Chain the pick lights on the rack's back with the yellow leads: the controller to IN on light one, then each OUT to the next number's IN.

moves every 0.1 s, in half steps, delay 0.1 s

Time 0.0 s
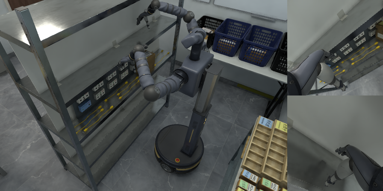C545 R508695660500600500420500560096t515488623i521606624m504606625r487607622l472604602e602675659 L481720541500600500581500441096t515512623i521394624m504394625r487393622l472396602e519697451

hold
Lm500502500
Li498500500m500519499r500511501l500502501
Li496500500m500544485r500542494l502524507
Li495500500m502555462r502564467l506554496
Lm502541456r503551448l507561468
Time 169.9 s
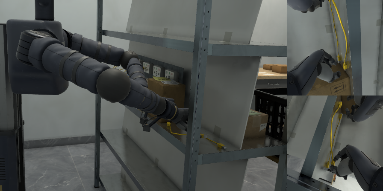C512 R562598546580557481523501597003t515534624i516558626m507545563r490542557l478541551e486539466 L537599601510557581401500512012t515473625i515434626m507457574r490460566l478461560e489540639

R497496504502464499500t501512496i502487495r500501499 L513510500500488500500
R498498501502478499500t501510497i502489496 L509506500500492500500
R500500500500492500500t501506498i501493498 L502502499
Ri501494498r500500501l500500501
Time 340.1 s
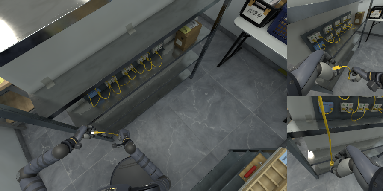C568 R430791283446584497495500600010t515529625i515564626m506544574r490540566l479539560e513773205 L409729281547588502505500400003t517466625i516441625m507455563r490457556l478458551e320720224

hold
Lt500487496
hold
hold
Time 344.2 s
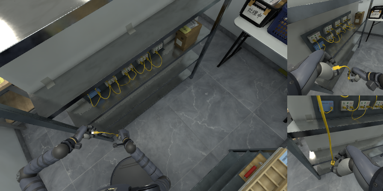C568 R429793283443582496495501600004t515533625i515560626m506544574r490540566l479539560e513773204 L409729281547588502505500400003t517465625i516441625m507455563r490457556l478458551e320720224

Rt500507497i501492497m500500499l500500499
Rt501513496i502487495m500500497r500500497l500500497
Rt501516495i502485495
Rt502515495m500500497r500500497l501500497
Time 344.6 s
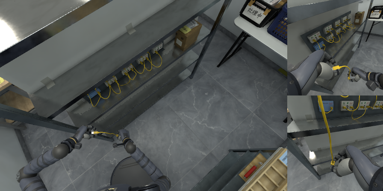C568 R429793283443582496495501600003t515533624i516559625m506544573r491540564l479539558e513773204 L409729281547588502505500400003t517465625i516441625m507455563r490457556l478458551e320720224

Rm500500497r500500497l501501497
Rm500500497
Rm500500497r499500497l500500498
Rm500500497r499500497l500500498
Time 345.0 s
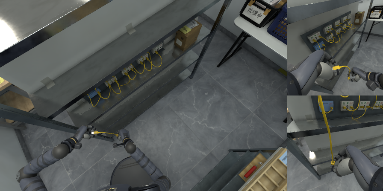C568 R429793283443582496495501600002t515534624i516559626m506544569r491540561l479540555e513773204 L409729281547588502505500400003t517465625i516441625m507455563r490457556l478458551e320720224

hold
R502496500504496497500m500500497r500501498l500501498 L498504500
R504490501512488488500 L494514499500502498500
R505484503519482480500 L492522499
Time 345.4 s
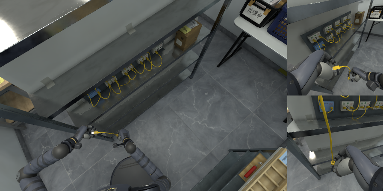C568 R429793283444583496494500600002t515534624i516559626m507544566r490540558l479540553e514773204 L409729281547588502505500400003t517465625i516441625m507455563r490457556l478458551e320720223

R507482503520480476500t502513496m500500497r500501499l500501499 L489524498500502498500
R507482503520480476500 L487524498500504498500
R507480505521480478500 L487522498
R507482503521480478500r500501499 L487524498500502498500
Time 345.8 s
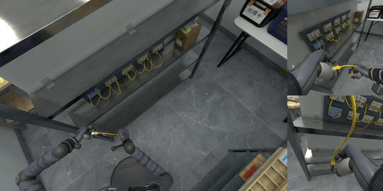C568 R431790284458591503479487597003t515534624i516559626m507545563r490542557l478541551e518772210 L407734281548588501503499400003t517465625i516441625m507455563r490457556l478458551e318722218

R506482501520480476500 L489524498500502498500
R506482501520480476500 L490524500500502498500
R504480501521480478500 L488524500502502498500
R504480501521480478500 L488526500502502498500
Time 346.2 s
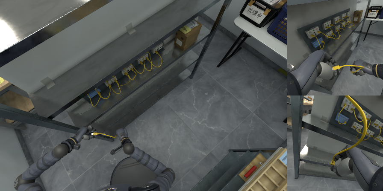C568 R433785285475596514459477588003t515534624i516559626m507544563r490542556l478541551e522769218 L404740280550587500501499400003t517465625i516441625m507455563r490457556l478458551e315725212

R506482501520480476500 L488524500500502498500
R507482503520480476500 L488524500500504498500t500487496
R507482503521480478500 L487524498
R506484501521480478500 L487524498500502498500
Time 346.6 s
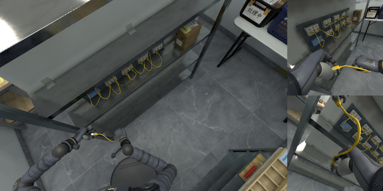C568 R435781286489596527441472576003t515534624i516559626m507544563r490542556l478541551e525767224 L401746280551586499499499400003t517465625i516441625m507455563r490457556l478458551e314726207

R506484501521480478500 L489524498500502498500
R507484503520480476500 L490524500500502498500
R507484503520480476500 L490526500500502498500
R508486501521478478500 L490526500500502498500
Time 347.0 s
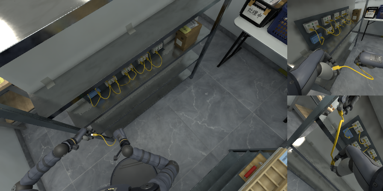C568 R436778287499592539428472563003t515534624i516559626m507544563r490542556l478541551e528764228 L399750280552585498497499400003t516465625i516441625m507455563r490457556l478458551e313726204

R508486501521480478500 L488524500500504498500
R508484501523480478500 L488524500
R506484499521480478500 L490524502502502498500
R506484501520480476500 L488524502502502498500
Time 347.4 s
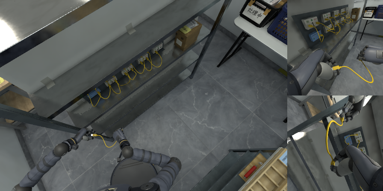C568 R439774288508582556413478544003t515534624i516559626m507544563r490542556l478541551e532760234 L396757280553585496495499400003t516465625i516441625m507455563r490457556l478458551e312727200

R507486503520480476500e517478527 L486524500500502498500
R509486503521480478500 L487524498500502498500
R508486501521480478500 L490526500500502498500
R508486501521480478500 L490526500500502498500
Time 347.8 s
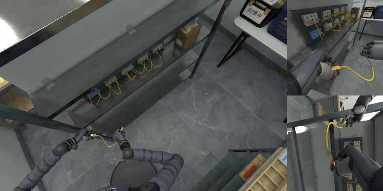C568 R441770289511570570405488527003t515534624i516559626m507544563r490542556l478541551e536755239 L394762280555584496493499400003t516465625i516441625m507455563r490457556l478458551e311727197

R509486503520480476500 L490524500500504498500
R509488503517484481500 L494520499
R506494501510490490500 L496510499500500498500
R502498500
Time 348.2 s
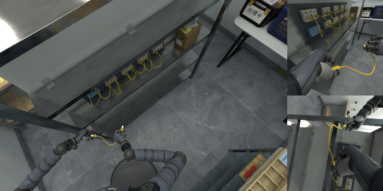C568 R442767290511558581401500514003t515534624i516559626m507544563r490542556l478541551e539751241 L392767280556583494491499400003t516465625i516441625m507455563r490457556l478458551e311728195

R500500500500500500500 L500500500
R500500500
hold
hold
B497500493
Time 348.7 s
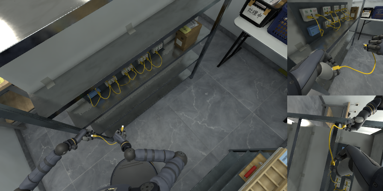C568 R442767290511557581401500513003t515534624i516559626m507544563r490542556l478541551e539751241 L392767280556583494491499400003t516465625i516441625m507455563r490457556l478458551e311728195

B492500479
B485501461
L506496497 B480501447
R505498495 B476501439
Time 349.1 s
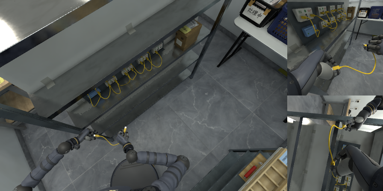C568 R450767286516557580402501519003t515534624i516559626m507544563r490542556l478541551e544751232 L399767280556582491485499401003t516465625i516441625m507455563r490457556l478458551e313728200

B475501435
B475501435
L498500500500502500500 B477501442
Lt502487496 B482501453
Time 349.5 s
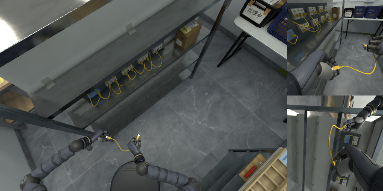C568 R476767270533557575408500540003t515534624i516559626m507544563r490542556l478541551e556751193 L425767275552583479464499407003t516465625i516441625m507455563r490457556l478458551e325728217

B488501468
B494500485
R497502505 L497502505500498500500 B499500493
B500500488
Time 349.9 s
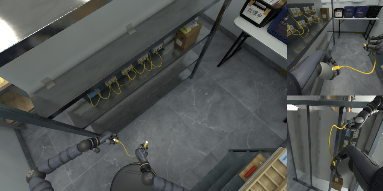C568 R484767262539557572412500547003t516534624i516559626m507544563r490542556l478541551e558751183 L434767271550583475456499410003t517465625i516441625m507455563r490457556l478458551e328728221

R498500502 B500500475
R504498497 B500500462
B500500452
L504500499 B500500444
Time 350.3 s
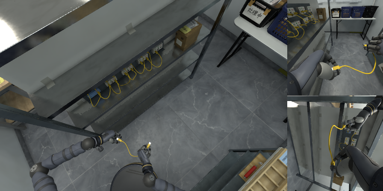C568 R491767259544557569415500553003t516534624i516559626m507544563r490542556l478541551e559751175 L441767272549583472450499413003t517465625i516441625m507455563r490457556l478458551e333728229

B500500436
R500500500 B500500430
L502500498500502500500 B500500426
B500500424
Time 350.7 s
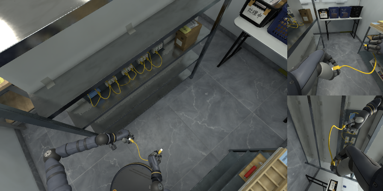C568 R513767247558557558429500571003t516534624i516559626m507544563r490542556l478541551e561751146 L467767270541583462433499426003t517465625i516441625m507455563r490457556l478458551e355728254

B500500424
B500500425
B500500428
B500500433
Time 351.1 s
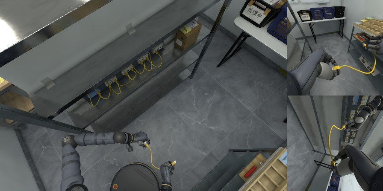C568 R533767228570557543447500585003t516534624i516559626m507544563r490542556l478541551e556751120 L493767261531583453417499444003t517465625i516441625m507455563r490457556l478458551e380728272

B500500441
B500500449
L498498502 B500500458
B500500468
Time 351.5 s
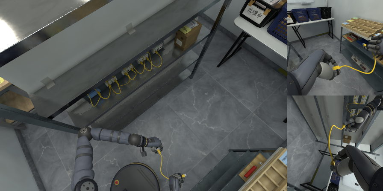C568 R543767213576557532461500592003t516534624i516559626m507544563r490542556l478541551e550751105 L510767252523583449409499458003t517465625i516441625m507455563r490457556l478458551e396728279

L498500502500498500500 B500500480
R498500502 B500500492
L496500501 B502500499
B506500501
